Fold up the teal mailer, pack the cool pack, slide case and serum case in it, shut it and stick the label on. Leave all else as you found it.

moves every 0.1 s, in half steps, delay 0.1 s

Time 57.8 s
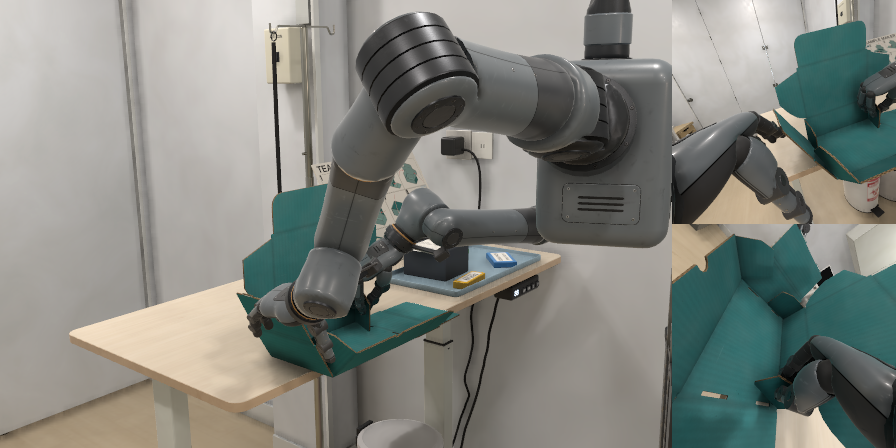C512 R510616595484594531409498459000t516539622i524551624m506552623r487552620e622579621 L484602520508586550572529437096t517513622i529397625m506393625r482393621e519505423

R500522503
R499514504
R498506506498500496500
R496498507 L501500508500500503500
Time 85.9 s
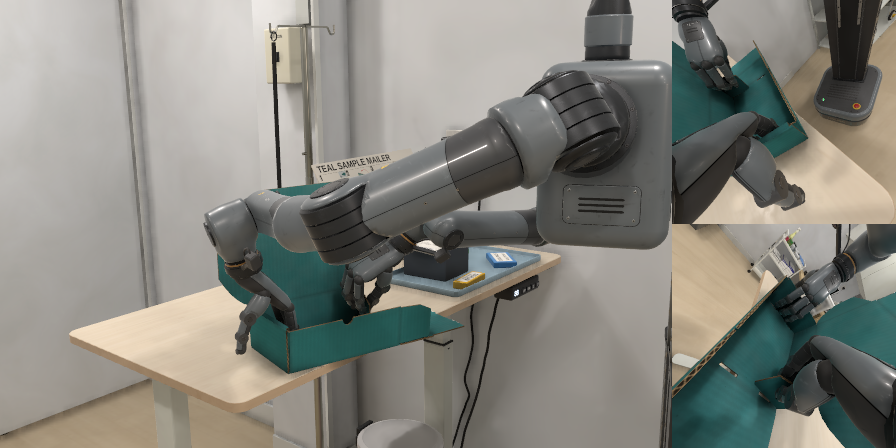C512 R510616594484593532409498459000t515539622i524552624m506552623r487552620e622580620 L465618551476596484422471445074t517493624i528405624m506401625r482393621e501549476

L496508505504500495500t500495500
L499508504504498495500t500495500
L499508504504500493500t500495500
L499508504504500493500t500496500
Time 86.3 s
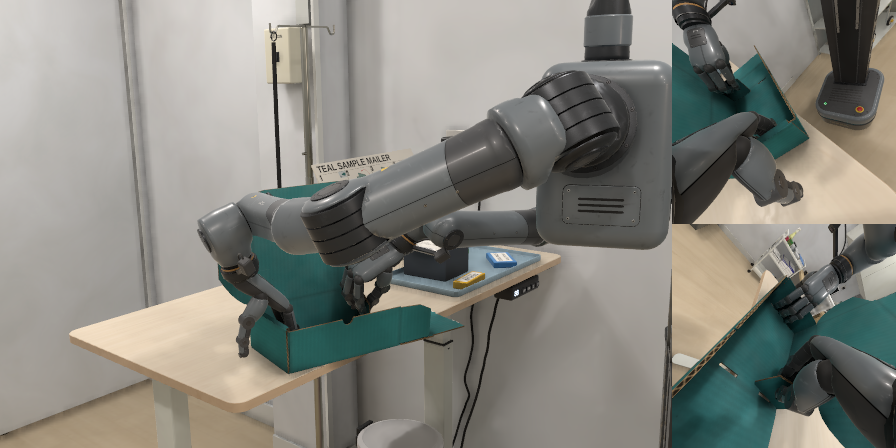C512 R510616594484593532409498459000t515539622i524552624m506552623r487552620e622580620 L466619552480597487420476444068t517488624i528405624m506401625r482393621e502550476

L498508506504500493500t500496500
L498508506505500494500t500497500
L499506504505500494500t500497500
L499506504504500493500
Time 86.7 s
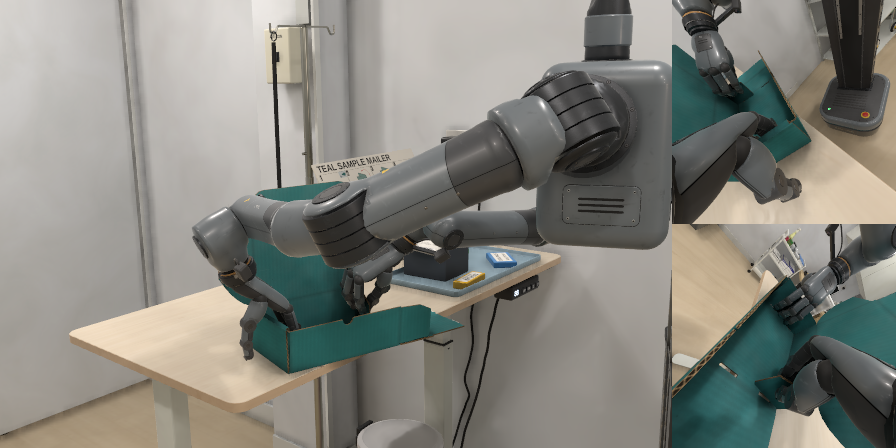C512 R510616594484593532409498459000t515539622i524552624m506552623r487552620e622580620 L467620552486599491419483444064t517483624i528405624m506401625r482393621e502551477

L499506504504500493500t500498500
L499506507502500494500
L500506506504500495500
L498504506505500494500t500498499i500505501m500502500r500502501
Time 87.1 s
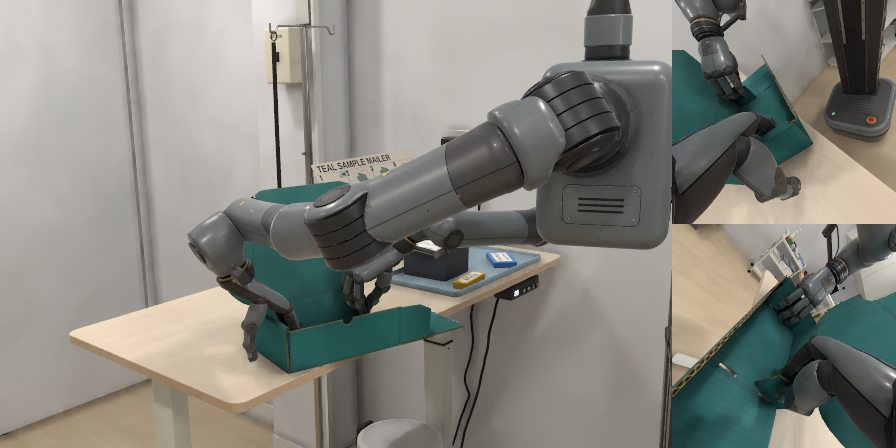C512 R510616594484593532409498459000t515539622i524552624m506552623r487552620e622580620 L468621553490599493418488443062t517481624i528405624m506401625r482393621e503552478

L497506503504500493500t501485497i499513501m500506500r500503501
L499506504504500493500t502472492i498520500m500510500r500505501
L500506506505500494500t503469489i498522499m500511500r500505501
L501504508505500494500t502480492i499515499r500504501
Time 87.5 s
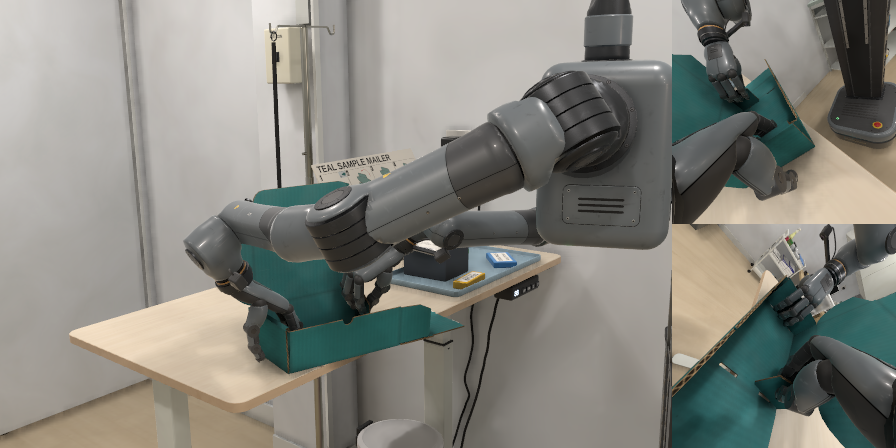C512 R510616594484593532409498459000t515539622i524552624m506552623r487552620e622580620 L469621554495600497418494443031t518462619i527419625m506409625r482397622e503553479

L502504507504500493500t502483493i499519495m500514498r500503500
L507504511504500493500t502484494i499517495m500514498r500502500
L511504515t502482493i499514496m500512498r500502500
L516502519t502480491m500507499r500502500
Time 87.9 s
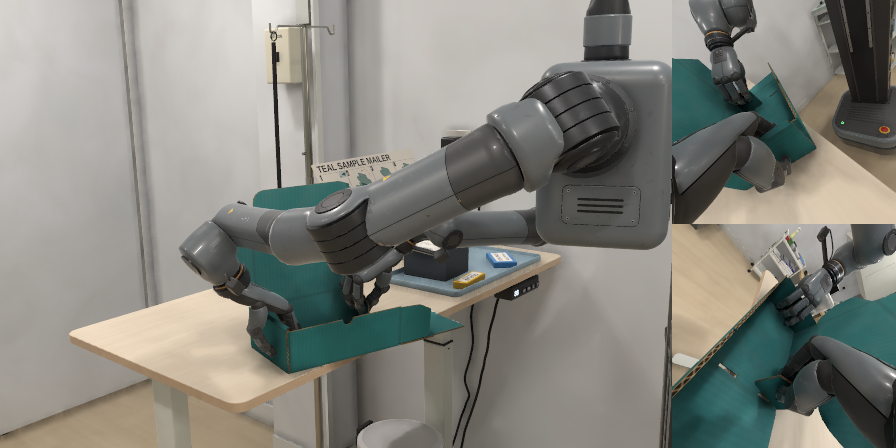C512 R509616594484593532409498459000t515539622i524552624m506552623r487551619e622580620 L469622554499600500418499442008t519453617i525433623m506424623r483401622e503553479

L516504519t503478489i499510498m500504500
R506534505 Lt503478489i499512497m500503500r500502500
Lr500502500
L513508519r500502500
